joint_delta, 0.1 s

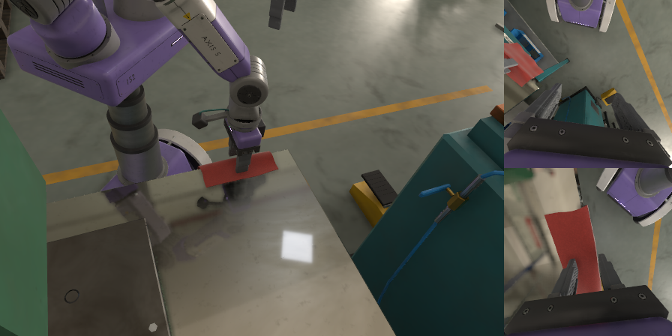R joints 5 48 3 101 -36 37 -17, 470 -169 15, -3 3 -100, -71 71 4, 40. L joints -19 22 -8 106 -20 58 23, 429 135 219, 0 0 -100, 0 100 0, 94. Torso joints 272. Camera 656 -646 607, -19 61 -77, 91 41 10

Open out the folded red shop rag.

R491495495525498487514499 L500501500499500500500500
